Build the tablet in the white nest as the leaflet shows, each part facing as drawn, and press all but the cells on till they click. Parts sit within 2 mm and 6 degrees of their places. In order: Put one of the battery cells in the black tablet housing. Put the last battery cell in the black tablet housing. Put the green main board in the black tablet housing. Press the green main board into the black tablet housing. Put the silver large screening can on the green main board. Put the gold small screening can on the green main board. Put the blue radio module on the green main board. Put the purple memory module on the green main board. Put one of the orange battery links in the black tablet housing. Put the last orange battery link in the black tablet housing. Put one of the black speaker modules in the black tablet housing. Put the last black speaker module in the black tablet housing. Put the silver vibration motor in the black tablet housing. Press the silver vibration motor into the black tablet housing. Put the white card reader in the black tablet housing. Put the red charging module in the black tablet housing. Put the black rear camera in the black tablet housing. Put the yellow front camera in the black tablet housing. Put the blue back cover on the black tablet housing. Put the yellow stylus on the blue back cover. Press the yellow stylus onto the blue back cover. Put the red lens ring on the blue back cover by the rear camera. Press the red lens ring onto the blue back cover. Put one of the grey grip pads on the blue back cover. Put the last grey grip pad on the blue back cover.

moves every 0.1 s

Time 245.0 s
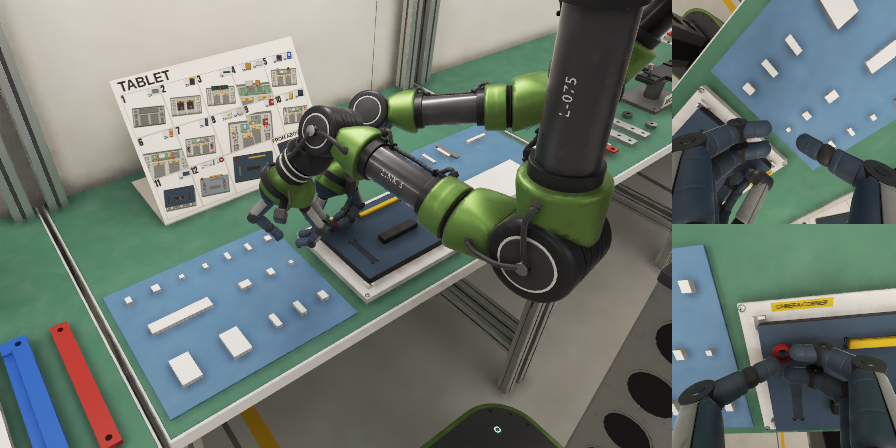C539 R502671452497600498580503559005t500487629i512514632m488506629e598589444 L482655424500600500402500518023t500520629i512480630m488480631e560598359

hold
hold
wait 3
R502499501
hold
hold
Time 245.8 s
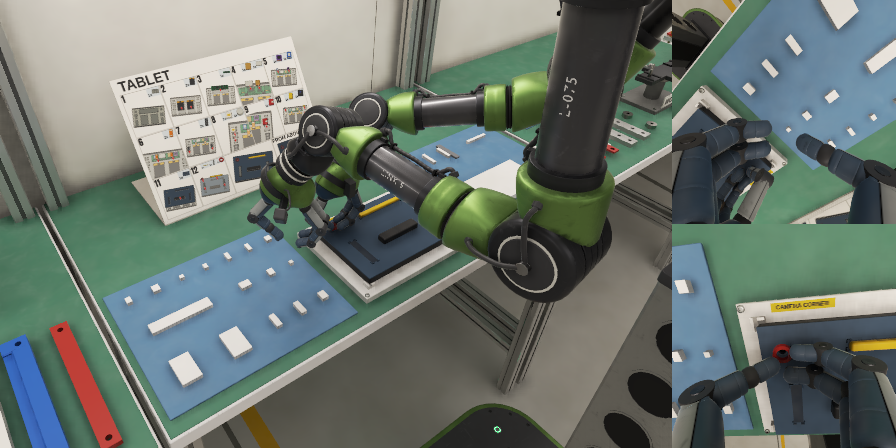C539 R502671452497600498580504559005t500487629i512514632m488506629e598589444 L482655424500600500402500518023t500520629i512480630m488480631e560598359

hold
R501500500
R501501500
R501502500
R501503500499500500500
R501505500
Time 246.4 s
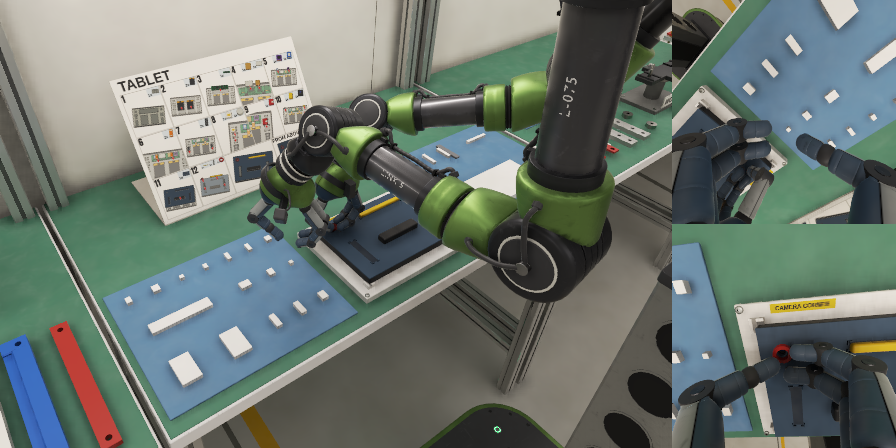C539 R502672452497600498580504560005t500487629i512514632m488506629e597588444 L482655424500600500402500518023t500520629i512480630m488480631e560598359

R501506500
hold
R502503500
R502499500t500503499i500493496
hold
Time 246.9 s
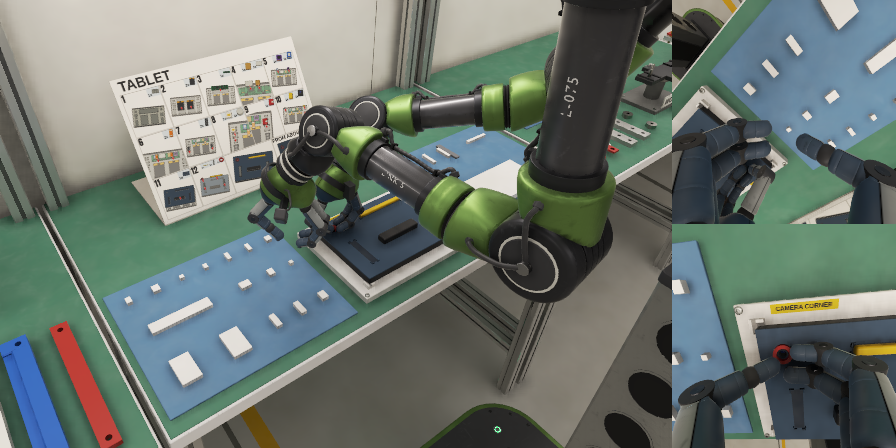C539 R502673452497600497580504559005t500488629i512514632m488506629e596588445 L483655424500600500402500518023t500520629i512480630m488480631e560598359

hold
hold
hold
hold
R502499500t500502499i500496498
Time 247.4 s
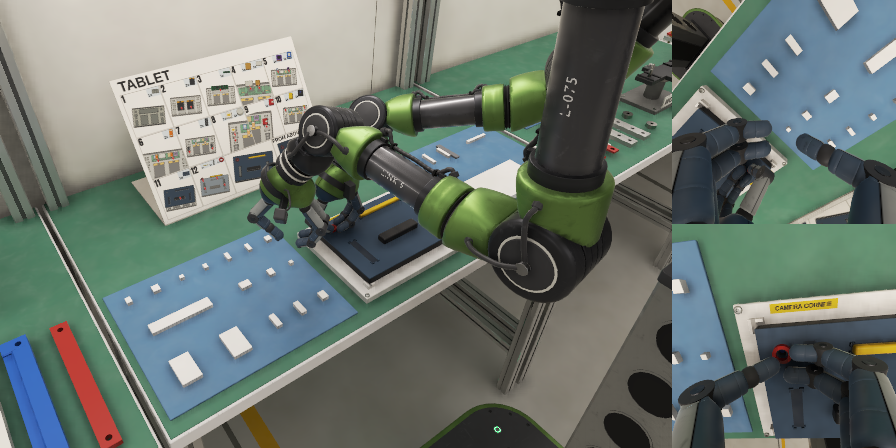C539 R502673452497600497580504559006t500487630i512514631m488506629e597588445 L482655424500600500402500518023t500520629i512480630m488480631e560598359

R501497500t500501500i500499500
R501492500t500499500i500501500m500501500
R502488500501500500500t500497500i500503500m500503500
R502489501503500497500t500496500i500505500m500505500
R502494502504500494500i500502500m500508501
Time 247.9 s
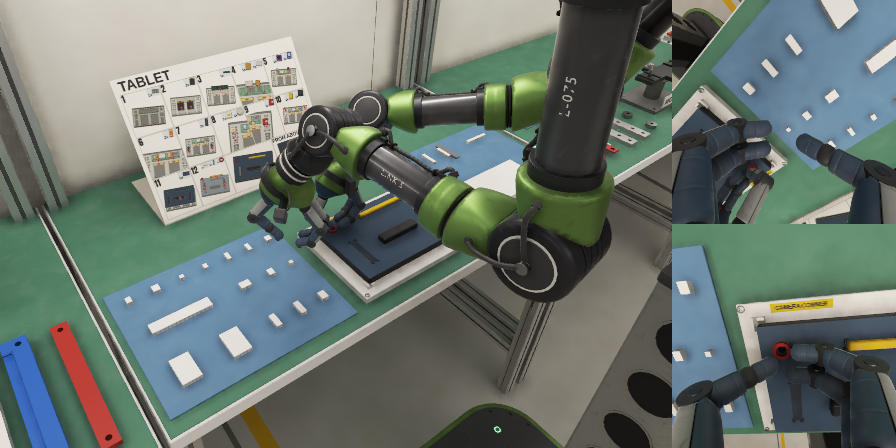C539 R502670453498600498580503560010t500485630i512516631m488508629e598589444 L482655424500600500402500518023t500520629i512480630m488480631e560598359

R501497503506500491500m500507501
R501498504508500490500
R501499504508500491500
R502499503506500493500i500499499
R502499502504500495500
